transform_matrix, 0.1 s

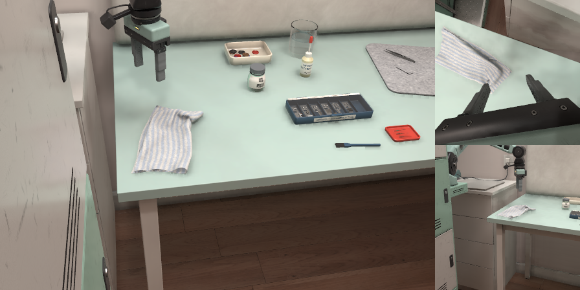R 643 -373 876, 0 0 -100, 86 52 0, 77. Camera -301 -334 1407, 76 -17 -63, -19 -98 3
matrix: -0.516 0.857 0.000 0.643 0.857 0.516 -0.003 -0.373 -0.003 -0.002 -1.000 0.876; gripper: 0.077

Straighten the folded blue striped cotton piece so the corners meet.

matrix: -0.516 0.857 -0.003 0.615 0.857 0.516 -0.002 -0.357 0.000 -0.003 -1.000 0.906; gripper: 0.085
